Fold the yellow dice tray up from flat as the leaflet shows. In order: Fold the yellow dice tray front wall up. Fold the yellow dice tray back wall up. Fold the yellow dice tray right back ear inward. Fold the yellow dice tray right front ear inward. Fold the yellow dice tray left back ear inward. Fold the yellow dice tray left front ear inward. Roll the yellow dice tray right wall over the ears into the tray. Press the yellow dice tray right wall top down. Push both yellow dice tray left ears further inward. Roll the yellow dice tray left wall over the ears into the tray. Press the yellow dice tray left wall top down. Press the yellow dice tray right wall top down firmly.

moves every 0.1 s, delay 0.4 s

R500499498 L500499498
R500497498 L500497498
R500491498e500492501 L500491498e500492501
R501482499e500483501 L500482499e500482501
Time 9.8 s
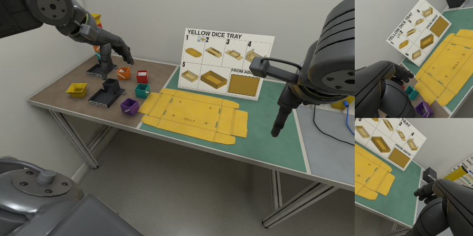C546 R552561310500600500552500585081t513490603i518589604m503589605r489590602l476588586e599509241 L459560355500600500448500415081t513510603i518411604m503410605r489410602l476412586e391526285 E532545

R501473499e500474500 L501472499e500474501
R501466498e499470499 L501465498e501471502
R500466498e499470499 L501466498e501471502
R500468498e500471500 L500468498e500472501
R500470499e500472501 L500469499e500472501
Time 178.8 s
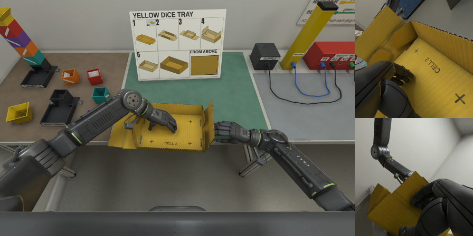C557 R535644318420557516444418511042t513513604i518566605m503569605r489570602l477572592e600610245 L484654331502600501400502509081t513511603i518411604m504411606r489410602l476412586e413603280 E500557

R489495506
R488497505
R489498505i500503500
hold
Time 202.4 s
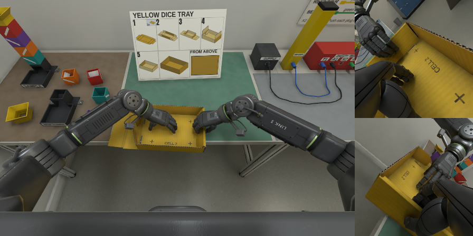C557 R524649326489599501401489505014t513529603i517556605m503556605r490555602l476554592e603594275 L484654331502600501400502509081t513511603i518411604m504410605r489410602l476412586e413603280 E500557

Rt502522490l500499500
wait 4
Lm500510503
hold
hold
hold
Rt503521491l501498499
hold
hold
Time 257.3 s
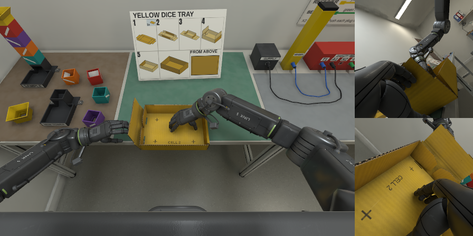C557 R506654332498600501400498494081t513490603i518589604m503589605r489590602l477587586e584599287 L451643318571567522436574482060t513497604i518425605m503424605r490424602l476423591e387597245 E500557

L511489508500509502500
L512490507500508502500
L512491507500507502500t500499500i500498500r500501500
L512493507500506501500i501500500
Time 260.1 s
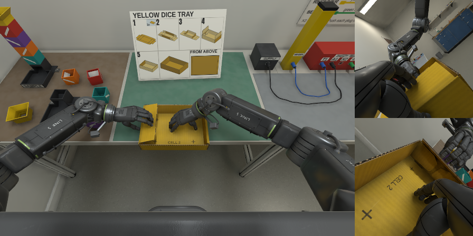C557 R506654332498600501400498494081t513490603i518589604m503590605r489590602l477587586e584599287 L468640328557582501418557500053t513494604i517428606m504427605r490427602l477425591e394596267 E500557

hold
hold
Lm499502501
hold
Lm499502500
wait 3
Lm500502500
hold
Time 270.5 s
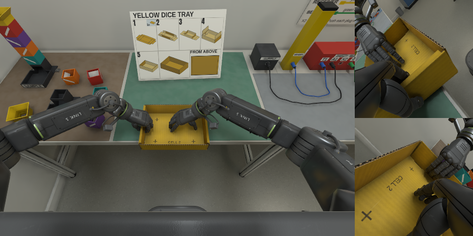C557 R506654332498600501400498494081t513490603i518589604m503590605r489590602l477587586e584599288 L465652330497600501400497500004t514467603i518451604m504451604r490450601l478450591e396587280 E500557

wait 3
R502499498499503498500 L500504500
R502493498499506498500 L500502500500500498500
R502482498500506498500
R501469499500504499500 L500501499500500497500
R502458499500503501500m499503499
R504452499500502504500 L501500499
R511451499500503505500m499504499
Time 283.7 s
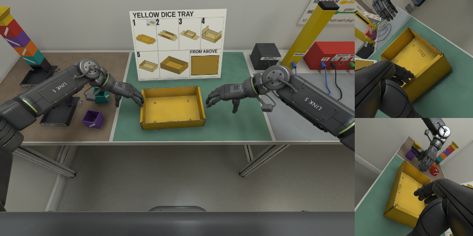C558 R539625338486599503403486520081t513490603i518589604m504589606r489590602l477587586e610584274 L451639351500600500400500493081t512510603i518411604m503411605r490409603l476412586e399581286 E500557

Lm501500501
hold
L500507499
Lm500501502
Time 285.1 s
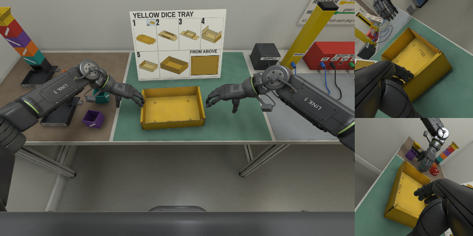C557 R539625338486599503403486520081t513490603i518589604m504589606r489590602l477587586e610585275 L451640352502600501400502493081t512510603i518411604m504409605r490409603l476412586e399582287 E500557

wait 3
R502498496500501500500 L500497499
R505495491500502500500 L500487498
R509492484500503501500 L498473491500497500500m499503501
R512489479501504501500 L496460481501494497500
R514487474501505501500 L492454470501491494500m500499499
R515486473501505501500 L489456463501490492500m501498499
R515486473500505501500 L486463457501489492500m501498499
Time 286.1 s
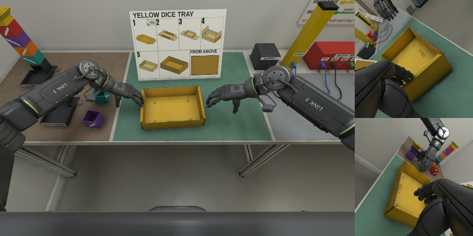C557 R539625337486599503403486521081t513490603i518589604m504589606r489590602l477587586e611584273 L451639352501600501400501493081t512510603i517411604m503411606r490409603l476412586e399582286 E500557

R515486474500505501500 L485470452501489493500
R516486474500505502500 L485475448500488493500
R516486474500504502500 L486478447500489493500
R514487476500504501500 L488482453500490494500
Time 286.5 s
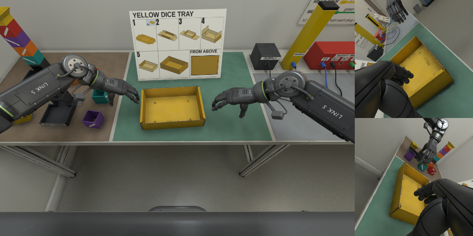C557 R543621330485599505405485526081t513490603i518589604m504589606r489590602l477587586e617580265 L449626345506600503401506485081t512510603i517411604m503412606r490409603l476412586e389576278 E500557

R511489480 L491486462500492495500
R507493488499502500500 L494491475
R504497494
hold
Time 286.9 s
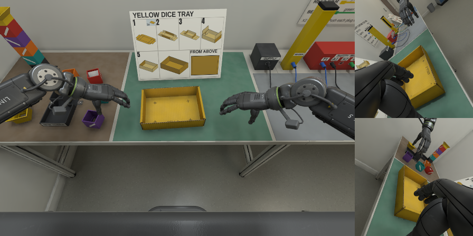C557 R548617324484599506406483530081t513490603i518589604m504589606r489590602l477587586e624572257 L445619332511599505404512474081t512510603i517411604m503411606r490409603l476412586e378569262 E500557

hold
L500499499500500500500
hold
hold
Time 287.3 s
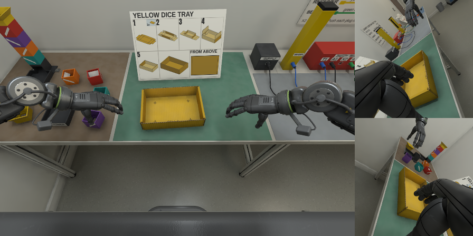C557 R551614318484599506407483533081t513490603i518589604m504589606r489590602l477587586e626567253 L442614321516599507407517466081t512510603i517411604m503411606r490409603l476412586e373562252 E500557

L500500499
hold
R501500499 L499501499
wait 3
R500499499
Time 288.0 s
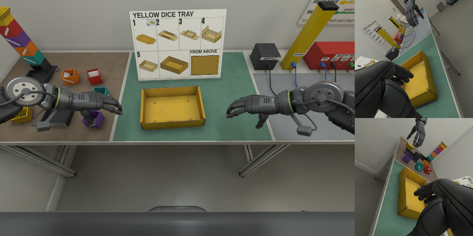C557 R551614318484599506407483533081t513490603i518589604m504589606r489590602l477587586e626566252 L442614321516599507408517466081t512510603i517411604m503411606r490409603l476412586e373562252 E500557

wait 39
R497503506500498500500
R494506514500495499500
R490511527500491497500
R487515536500488496500e475533543
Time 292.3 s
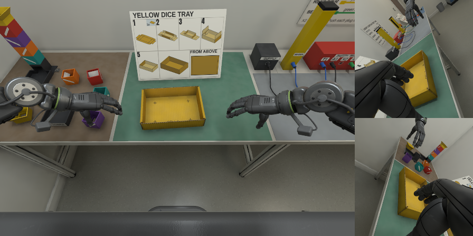C557 R552614318484599506407483533081t513490603i518589604m504589606r489590602l477587586e626566252 L442614321516599507408517466081t512510603i517411604m503411606r490409603l476412586e373562252 E500557

R484518542500486495500
R482519544500485495500
R481519545500485494500
R480518546500485494500
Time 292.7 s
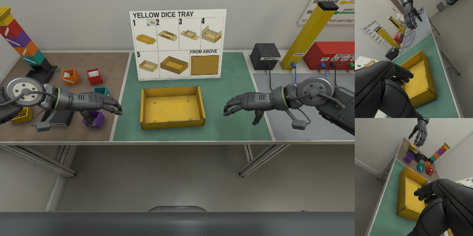C557 R550617323485599505405484528081t513490603i518589604m504589606r489590602l477587586e624571256 L442614321516599507408517466081t512510603i517411604m503411606r490409603l476412586e373562252 E500557

R480518547500485494500
R480518546500485495500e452500553
R482522542500487494500e455492548
R485526537501490494500e459487542
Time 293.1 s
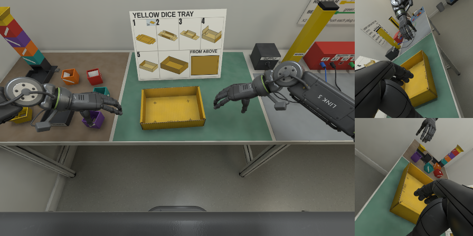C557 R545622335489599502402489514081t513490603i518589604m504589606r489590602l477587586e614581272 L442614321516599507408517466081t512510603i517411604m503411606r490409603l476412586e373562251 E500557

R490528528501494494500
R495525520e473494522
R499517512502499497500
hold
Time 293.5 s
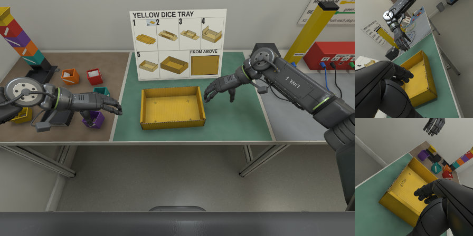C557 R539630351495600499400495497081t513490603i518589604m504589606r489590602l477587586e599583288 L442614320516599507408517466081t512510603i517411604m503411606r490409603l476412586e373562251 E500557

hold
hold
hold
hold
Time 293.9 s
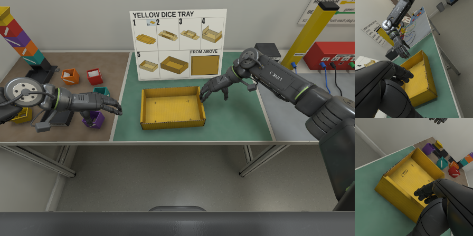C558 R537637358499600500400499493081t513490603i518589604m504589606r489590602l477587586e590581296 L442614320516598507408517466081t512510603i517411604m503411606r490409603l476412586e373562251 E500557

L501499499
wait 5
R501502499
R501504499
R501506499
R501507499
R501507499
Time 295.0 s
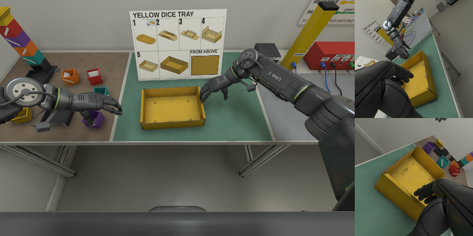C557 R537638358500600501400500493081t513490603i518589604m504589606r489590602l477587586e589581296 L442614320516598507408517466081t512510603i517411604m503411606r490409603l476412586e373562251 E500557

R501507499
R501508499
R501509499
hold
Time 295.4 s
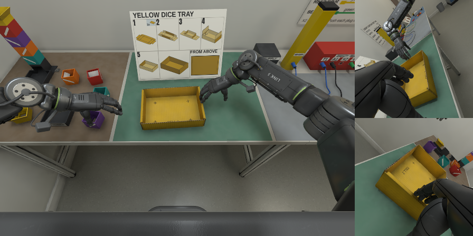C557 R537639358500600501400500493081t513490603i518589604m504589606r489590602l477587586e589581296 L442614320516598507408517466081t512510603i517411604m503411606r490409603l476412586e373562251 E500557

R500508499499500498500
R500507499m499498501
Rm499497502
Ri499500500
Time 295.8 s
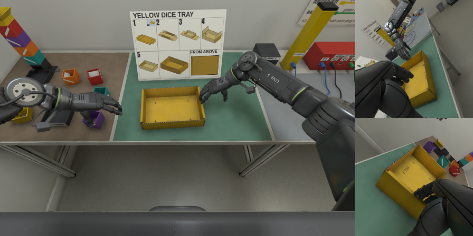C557 R537640359498600501400498493081t513490603i518589604m504591604r489590602l477587586e588582297 L442614321516598507408517466081t512510603i517411604m503411606r490409603l476412586e373562252 E500557

hold
hold
Rm500497503
hold
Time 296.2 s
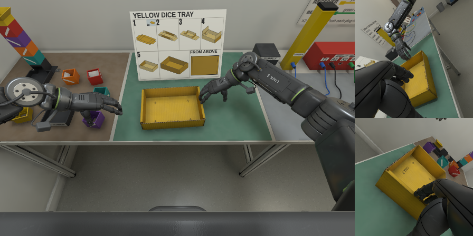C557 R537640359497600501400497493081t513490603i518589604m503591604r489590602l477587586e588582297 L442614321516598507408517466081t512510603i517411604m503411606r490409603l476412586e373562252 E500557

Rm500496503
hold
R501503499i500499500
R501495499
R502484496500501497500m500495502
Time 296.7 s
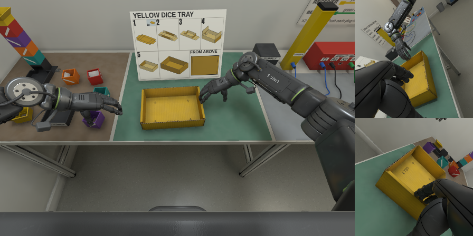C557 R537640359497600501400497493081t513490603i517589604m503591605r489590602l477587586e588582297 L442614321516598507408517466081t512510603i517411604m503411606r490409603l476412586e373562252 E500557

R504471487500503499500i500501500
R508460477500506502500m500498500
R511457466500509504500m500502499
R514460458500511505500
R517468453500513506500m500503499
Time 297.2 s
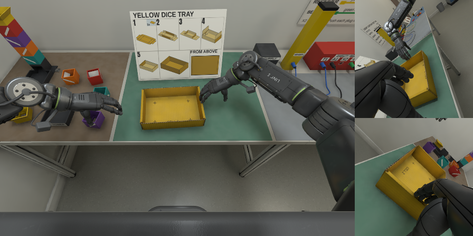C557 R537639358499600500400499493081t513490603i517588604m503589606r489590602l477587586e589581296 L442614321516598507408517466081t512510603i517411604m503411606r490409603l476412586e373562251 E500557

R519474450500514507500
R520478447500515507500
R521480445500516507500
R522482444500516507500
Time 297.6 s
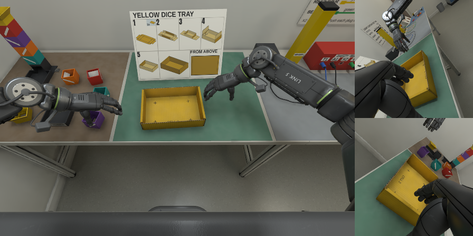C557 R539628352497600501400497500081t513490603i517589604m503588606r489590602l477587586e602577288 L442614320516598507408517466081t512510603i517411604m503411606r490409603l476412586e373562251 E500557

R521483447500515507500
R517486454500512506500
R511489465499509504500
R506493479
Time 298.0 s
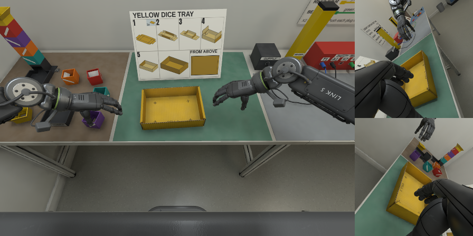C557 R545619335490599504402490517081t513490603i517589604m503590606r489590602l477587586e617572272 L442614320516598507408517466081t512510603i517411604m503411606r490409603l476412586e373562251 E500557

hold
R501499496500501501500
hold
hold
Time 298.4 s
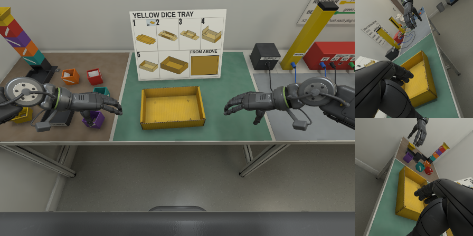C557 R551615321485599507406483531081t513490603i517589604m503590606r489590602l477587586e626563256 L442614321516598507408517466081t512510603i517411604m503411606r490409603l476412586e373562252 E500557

hold
hold
R500499499
hold
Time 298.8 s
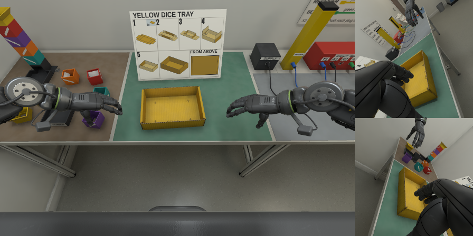C557 R552614318484598506407483533081t513490603i517589604m503590606r489590602l477587586e627561253 L442614321516599507408517466081t512510603i517411604m503411606r490409603l476412586e373562252 E500557

hold
hold
hold
hold
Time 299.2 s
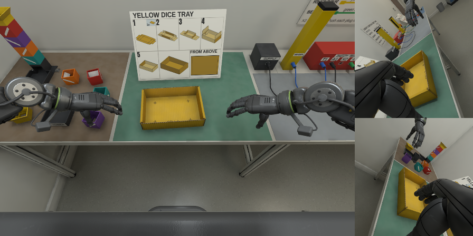C557 R552614318483598506407482533081t513490603i517589604m503590606r489590602l477587586e627561253 L442614321516599507408517466081t512510603i517411604m503411606r490409603l476412586e373562252 E500557

hold
hold
hold
hold
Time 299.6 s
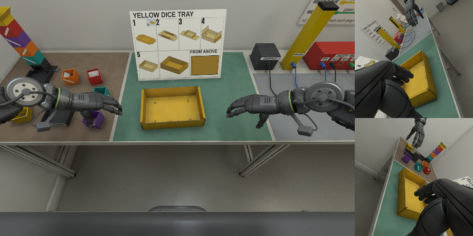C557 R551614318483598506407482533081t513490603i517589604m503590606r489590602l477587586e627561253 L442614321516599507408517466081t512510603i517411604m503411606r490409603l476412586e373562252 E500557

done
